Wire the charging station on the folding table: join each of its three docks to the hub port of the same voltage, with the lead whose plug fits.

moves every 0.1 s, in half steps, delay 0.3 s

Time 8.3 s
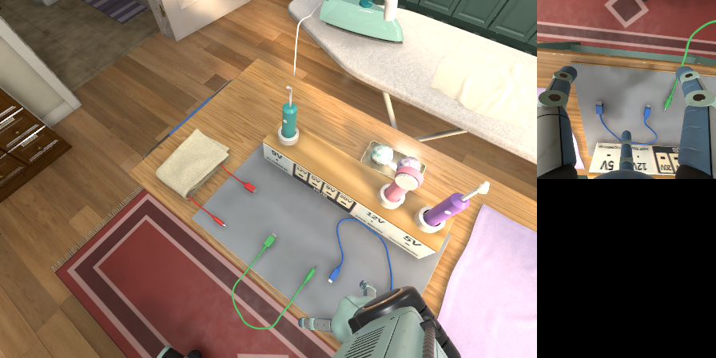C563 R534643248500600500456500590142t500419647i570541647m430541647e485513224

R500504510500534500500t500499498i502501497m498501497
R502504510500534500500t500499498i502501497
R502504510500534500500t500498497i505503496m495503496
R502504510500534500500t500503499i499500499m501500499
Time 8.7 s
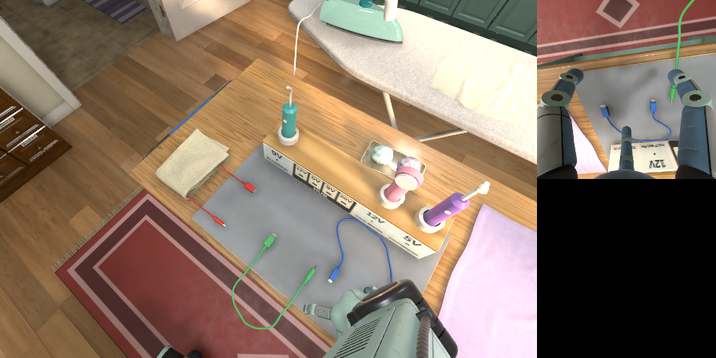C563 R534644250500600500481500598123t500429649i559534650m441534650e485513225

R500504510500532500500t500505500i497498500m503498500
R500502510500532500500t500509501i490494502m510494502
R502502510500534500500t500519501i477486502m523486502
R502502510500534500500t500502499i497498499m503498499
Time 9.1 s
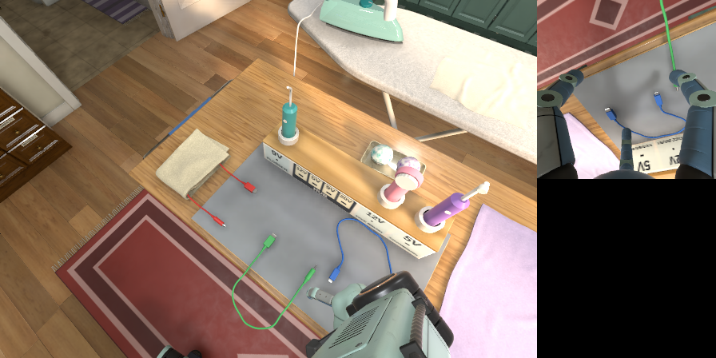C563 R534645252500600500506500600127t500429647i562536647m438536647e485515226

R501502508500532500500t500497499i502501498m498501498
R499502508500532500500t500494499i506503498m494503498
R500502510500534500500t500501499i501501499m499501499
R500502510500534500500t500505500i494497500m506497500
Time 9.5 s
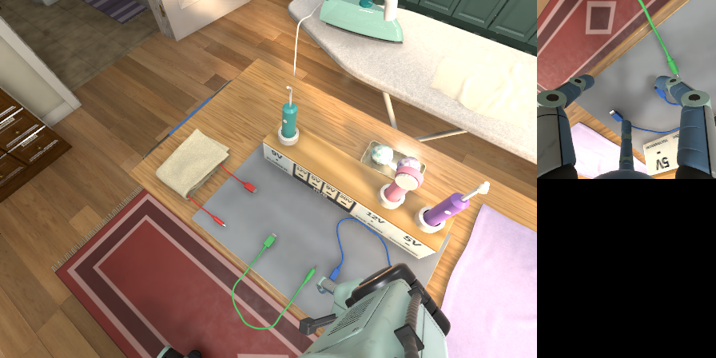C563 R534645254500600500531500595106t500436647i552530648m448530647e486516227

R500504510500534500500t500516500i480489499m520489499
R500504510500532500500t500506500i496498500m504497500
R500502510500532500500t500515499i486492499m514492499
R501502508502534500500t500498500i505503500m495503500
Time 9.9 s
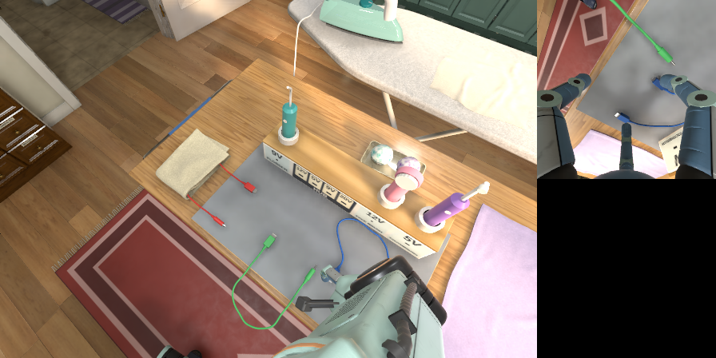C563 R534646256500600500554500584096t500441647i547527647m453527647e486516228

R501504508502534500500t500498500
R500504510500534500500t500493500i506503500m494503500
R500502510500534500500t500498500i502501500m498501500
R500502510500532500500t500505500i497498500m503498500
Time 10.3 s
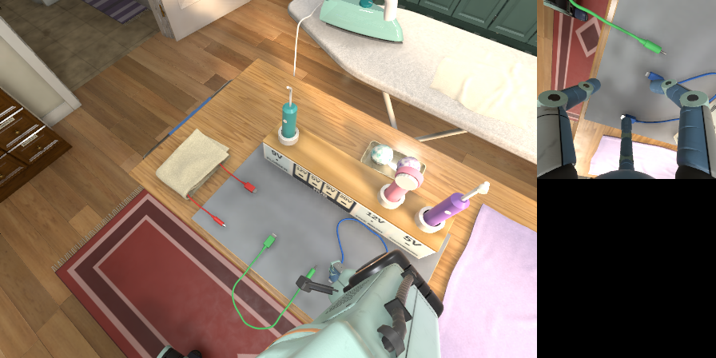C563 R534646258500600500574500568086t500447647i543525647m457525647e486517229

R500502510500532500500
R500502510500534500500t500505500i496498500m504498500
R501502508500534500500t500505500i496498500m504498500
R501502508500534500500t500503500i496498500m504498500
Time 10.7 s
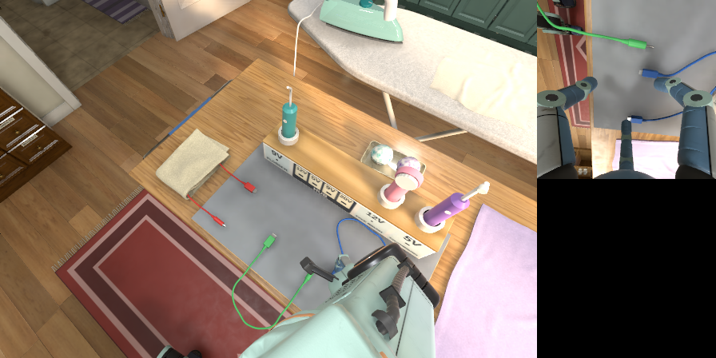C563 R534647261500600500588500547085t500449647i543525647m457525647e486518231

R502504510500534500500t500514498i483490497m517490497
R500504510500532500500t500505500i496497500m504497500
R500504510500532500500t500504500i499499500m502499500
R502502510500532500500t500504500i496498500m504498500
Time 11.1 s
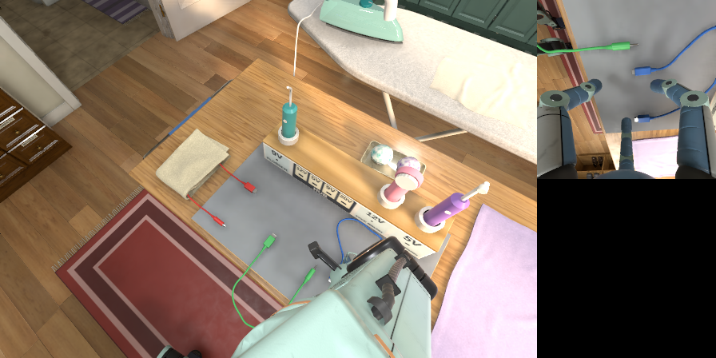C563 R534647263500600500597500523070t500456646i536521646m464521646e486519232

R502502510500534500500t500503500i499500500m501500500
R502502510500534500500t500506499i491495498m509495498
R502504510500534500500t500503501i500500501m500500501
R502504510500534500500t500506499i492495498m508495498
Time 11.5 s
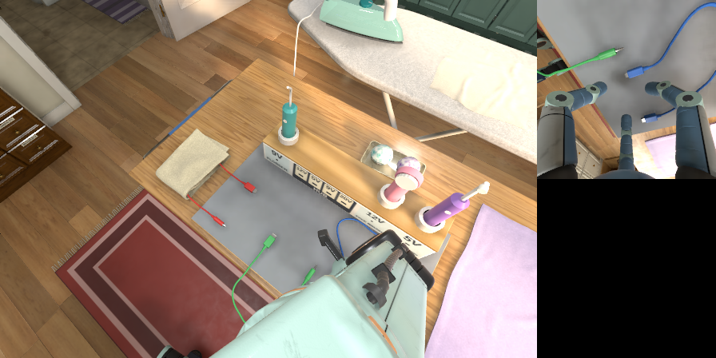C563 R534648265500600500600500498057t500462646i531518646m469518646e486521233

R500502510500534498500t500503501i500500501m500500501
R500502510500532498500t500507499i491495498m509495498
R500508510500534500500t500502501i500500502m500500502
R500514510500534500500t500507498i492495498m508495498
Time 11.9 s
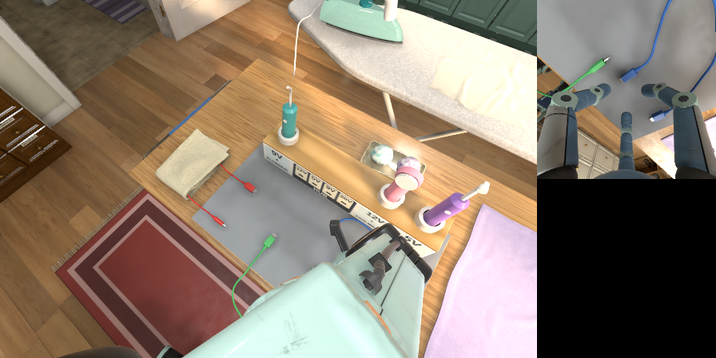C563 R535649267500600500596500473045t500468646i526515645m474515645e486522234

R498516512500534500500t500502500i500500501m499500501
R498516512502532500500t500508497i490494496m510494496
R499510508502520500500t500498501i502501501m498501501
Rt500498502i503502502m497502502
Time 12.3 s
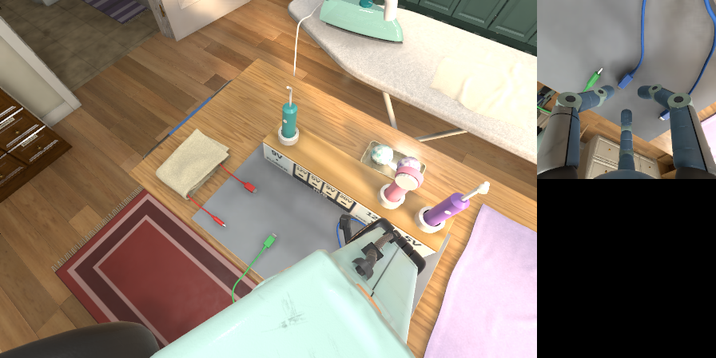C563 R534651269500600499586500449034t500474645i521512645m479512645e486524236

hold
R500500498500500500500t500499501i503502501m497502501
hold
R500504502
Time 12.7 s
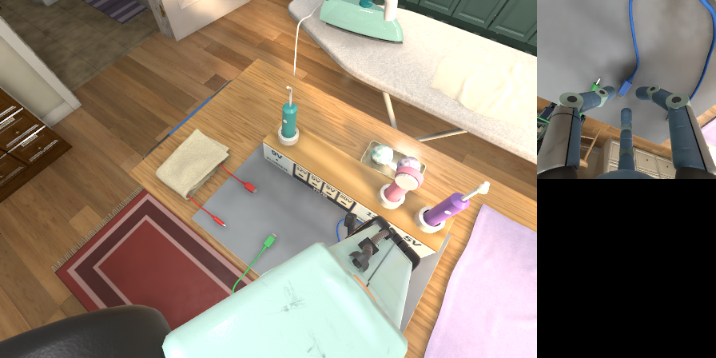C563 R534652270500600500581500442037t500473647i522513647m477513647e487525237

R503508504
R503510504
R502508502
R502508502500502500500
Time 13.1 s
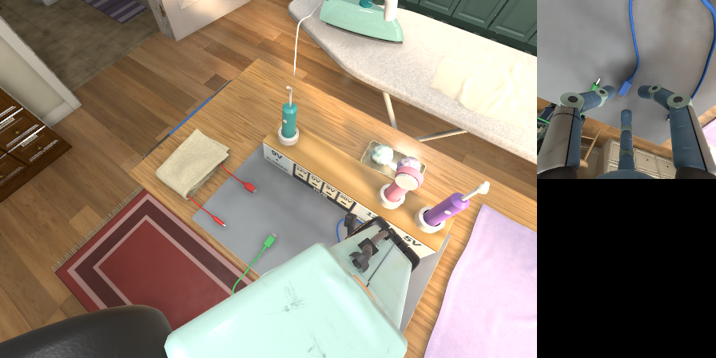C563 R534653271500600500581500442039t500473647i524514647m476514647e487526237

R500510502
R500510502
R500510502
R500510500
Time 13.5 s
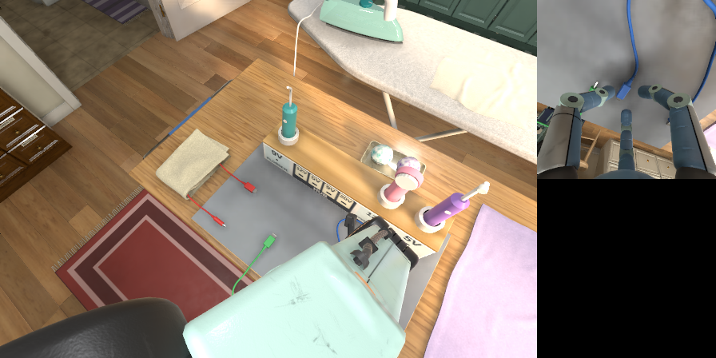C563 R535655271500600500581500441039t500473647i524514647m476514647e488527237

R500510500
R500506500
R500504500
R500504498
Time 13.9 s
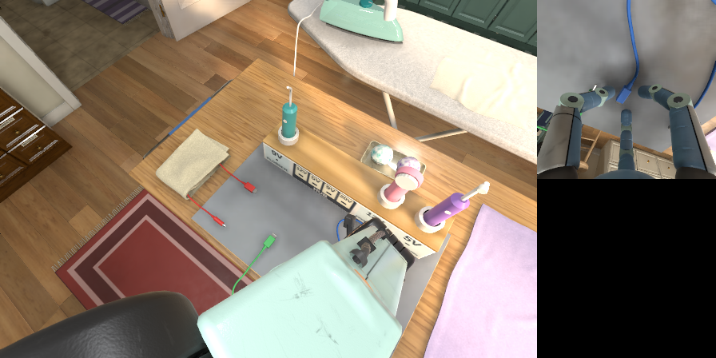C563 R535657271500600500581500441039t500473647i524514647m476514647e488529238

R500506498
hold
R500504500
R500500500
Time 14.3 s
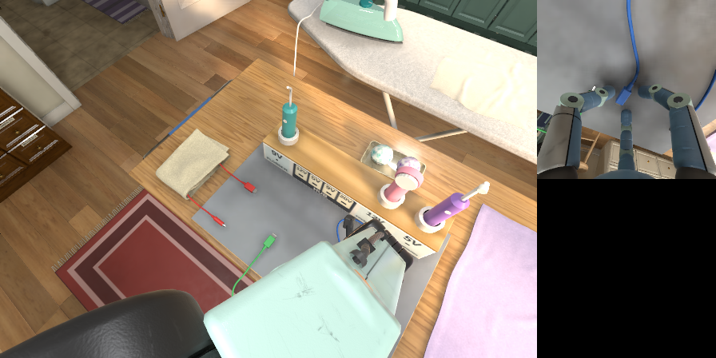C563 R535658271500600500581500441039t500473647i524514647m476514647e489529238

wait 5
Rt500506500i496498500m504498500
hold
Rt500506500i496497500m504498500
Rt500506500i496497500m504498500
Rt500506500i496497500m504498500
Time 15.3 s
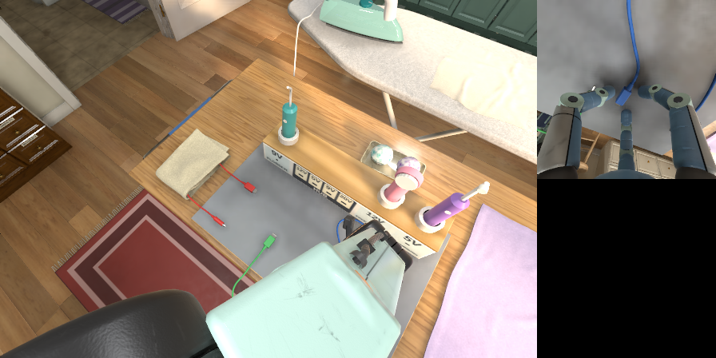C563 R535658271500600500581500441035t500475647i522513647m478513646e489529238

Rt500506500i496498500m504498500
Rt500506500i496498500m504497500
Rt500502499i498499500m504497500
Rt500504498i497498498m503498498
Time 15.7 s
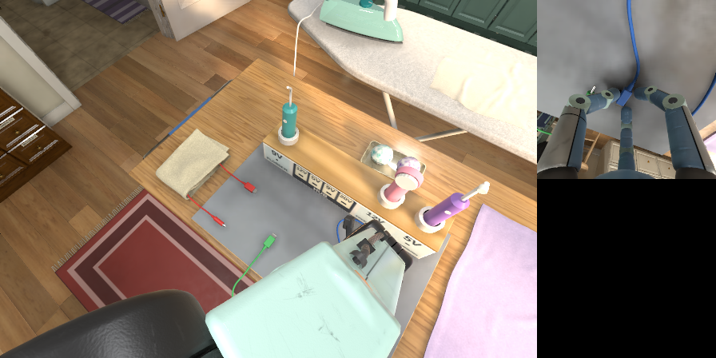C563 R535658271500600500581500441023t500483647i517510647m482510647e489529238

R500502500t500508496i491494495m509495495
Rt500511495i489493494m511493494
Ri492494496m509493495
Rt500511495i496495498m507492496
